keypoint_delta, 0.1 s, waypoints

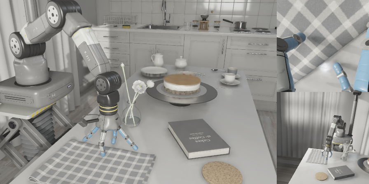R -100 482 736, -2 100 -4, 30 5 95, 69, tips 0 -46 123, 92 0 112, 0 36 123, -96 0 109. Camera 501, 0 36 93, 100 0 0

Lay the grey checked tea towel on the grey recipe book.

R500505500503501511496500489t500509500i504500496m500496500r500500500
